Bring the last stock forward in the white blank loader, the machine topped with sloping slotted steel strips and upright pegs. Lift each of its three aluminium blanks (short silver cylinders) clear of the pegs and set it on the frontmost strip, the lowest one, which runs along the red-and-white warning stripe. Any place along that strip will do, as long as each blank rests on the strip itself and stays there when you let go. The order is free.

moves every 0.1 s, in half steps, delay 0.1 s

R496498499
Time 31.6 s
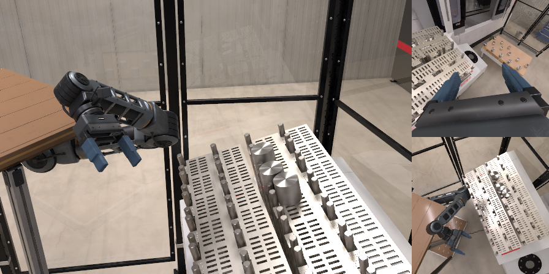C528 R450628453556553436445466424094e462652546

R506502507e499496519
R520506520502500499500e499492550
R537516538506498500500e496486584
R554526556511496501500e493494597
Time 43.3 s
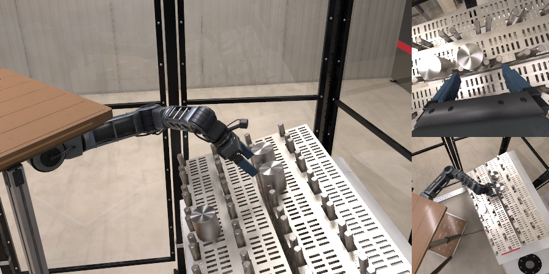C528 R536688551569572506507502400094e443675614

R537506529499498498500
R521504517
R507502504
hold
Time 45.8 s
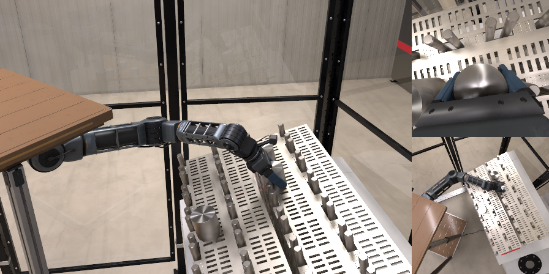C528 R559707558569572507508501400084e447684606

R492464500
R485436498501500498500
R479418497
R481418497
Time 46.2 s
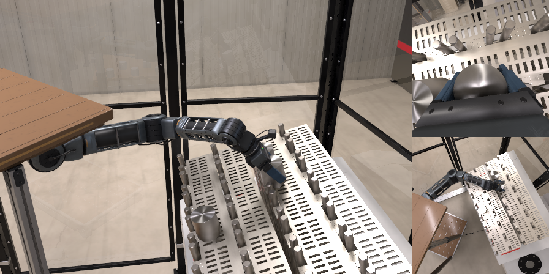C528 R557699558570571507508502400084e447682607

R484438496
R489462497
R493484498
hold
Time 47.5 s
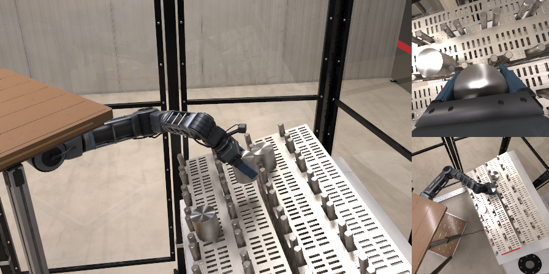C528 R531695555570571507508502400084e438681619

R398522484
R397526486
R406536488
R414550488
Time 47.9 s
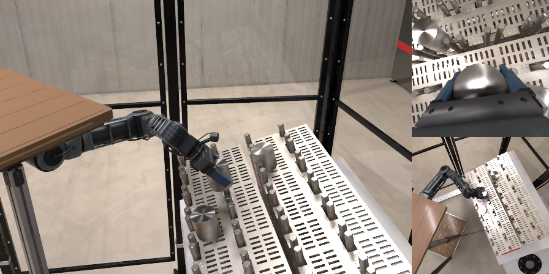C528 R510701552570571507508502400084e431687625

R440564491
R465572495
R489560497
R499540498
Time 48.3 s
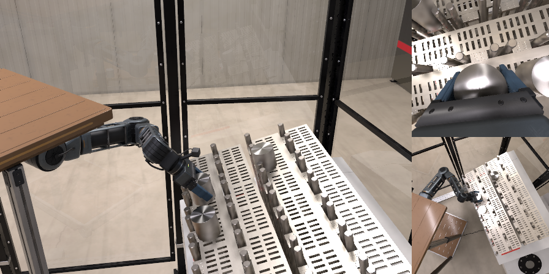C528 R497716551570571507508502400084e426696628

R502522499
R500512500
R498502499
R498502499501500502500
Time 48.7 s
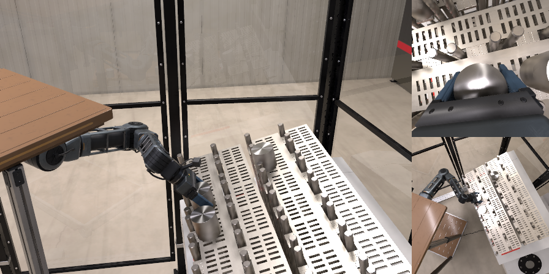C528 R498723551570571507508501400084e424701628

hold
hold
R498492499500500500500
hold
hold
hold
R498498499500500500514
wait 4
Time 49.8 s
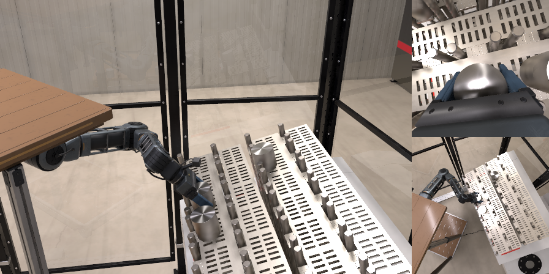C528 R498723551570571507508501400087e424701628

hold
hold
R495486497
R491472496501500502500
R487446497
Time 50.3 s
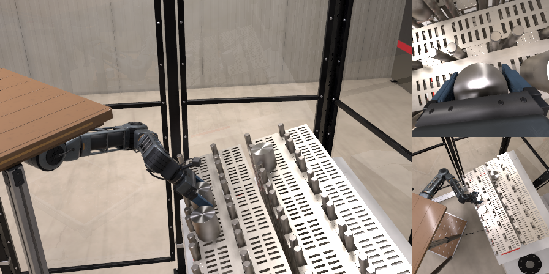C528 R498722551570571507508501400094e424700628

R484420500
R495408514
R516408529500498500500
R539420543500496500500
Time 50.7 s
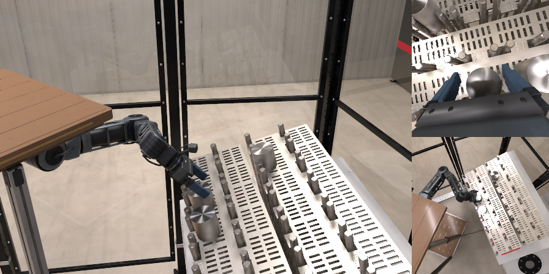C528 R496707552569572507508501400094e426691629

R554434554499496498500
R564448559498496499500
R569458562498494499500
R571470564500494500500
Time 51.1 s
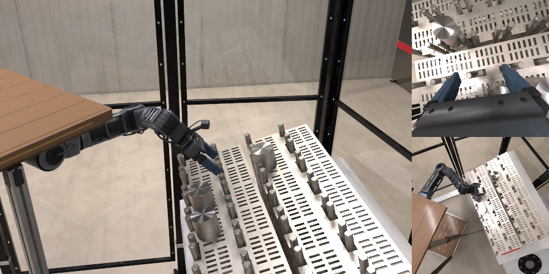C528 R507693563569572508511500401094e425683631

R576476567500494500500
R577484564499494498500
R577490562
R571498557499498498500
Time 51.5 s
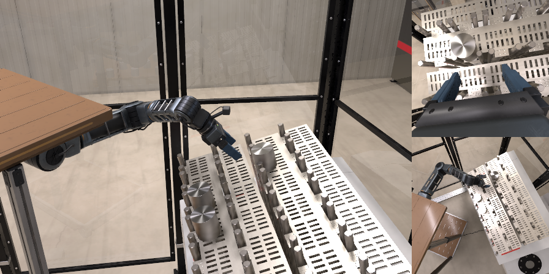C528 R523689577568572510515500401094e425680631

R563504549499498498500
R549508536
R531506523
R515504510
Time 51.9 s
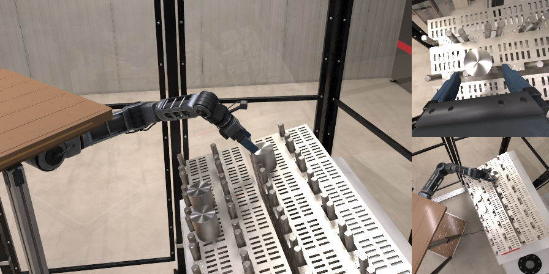C528 R537690588569572511517499401094e428680629

hold
hold
R498496499
hold
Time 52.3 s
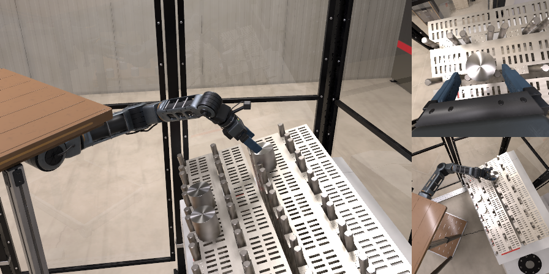C528 R540691590569572511517499401094e428680629

R506506500
R519518501
R534534503
R545546506
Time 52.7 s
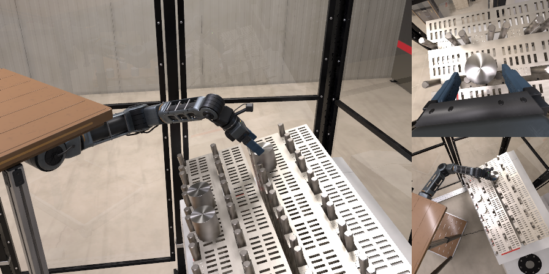C528 R543694590569572511517499401094e429681628

R547548506
R543542505
R530530502
R519520503
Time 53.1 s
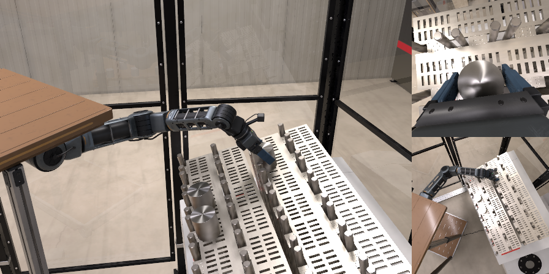C528 R553704592569572511517499401094e434686623

R509508502
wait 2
R498496499500500500460
R498496499500500500460
R498496499500500500460
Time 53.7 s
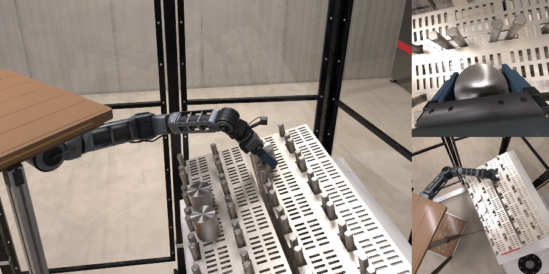C528 R555706592569572511517499401094e435687622

hold
R498496499500500500460
R498496499500500500490
R498490499500500500490
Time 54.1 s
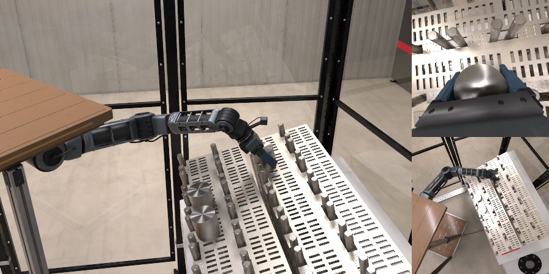C528 R555706592569572511517499401084e435687621

R496476499500500500490
R491454498
R482426496
R478414496
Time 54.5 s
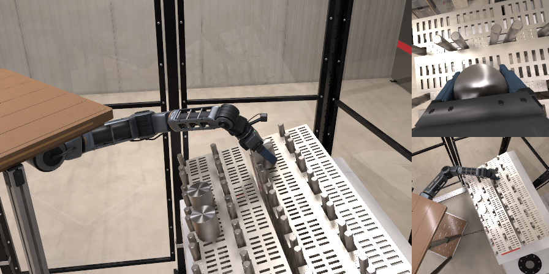C528 R554702592569572511517499401084e435685622

R482426496
R486452495
R493474496
hold
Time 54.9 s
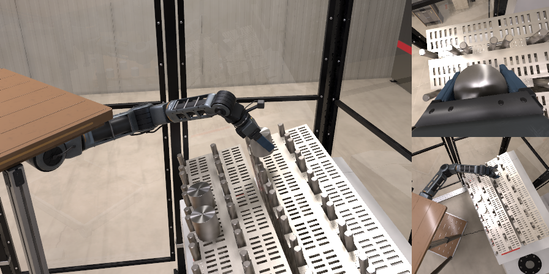C528 R551690591569572511517499401084e435678623

hold
hold
R476494496
R455498494
R430506492
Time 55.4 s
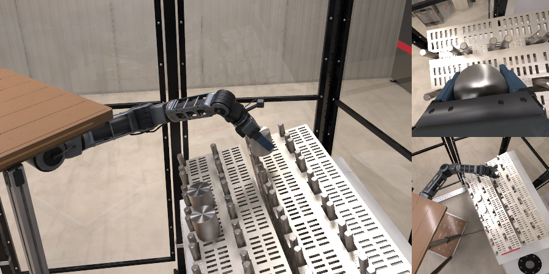C528 R550690591569572511517499401084e434678623

R410514487
R399518486
R397520486
R397522486
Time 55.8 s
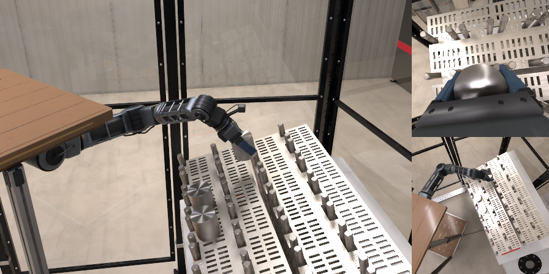C528 R532694589569571511517499401084e424684632

R396522484e442526532
R396522484e440526531
R398526484e441532526
R403538485e442538522
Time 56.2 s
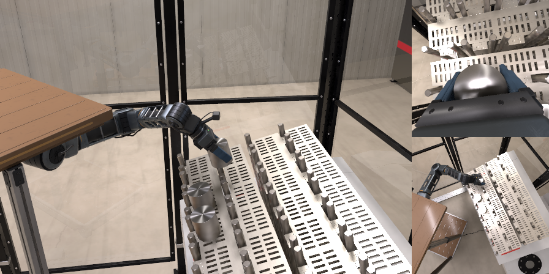C528 R511699586569571511517499401084e411691639

R414552488e442546516
R440564491e450552507
R465572493e460554498
R487562497e474544495
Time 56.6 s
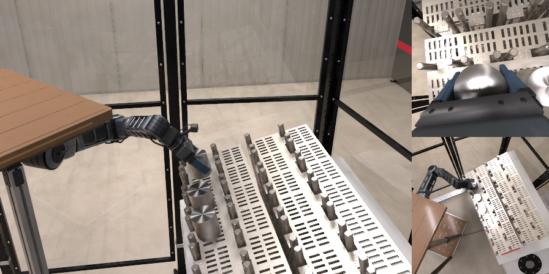C528 R494711584569571511517499401084e399701642

R498540501e486528495
R502522499e493516498
R501512498e499510496
Re501502498
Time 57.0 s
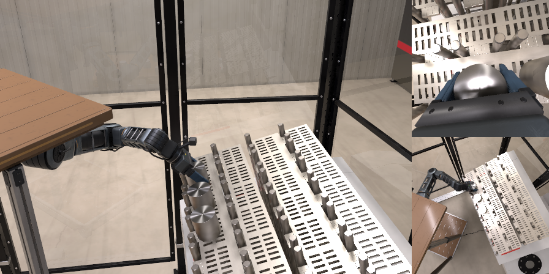C528 R493722584569572511517499401084e395708641

hold
hold
R498492499
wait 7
R498496499500500500514
hold
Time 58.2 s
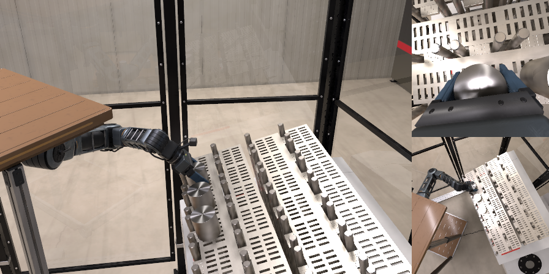C528 R493723584569572511517499401084e396708641

hold
hold
hold
hold
R497494497
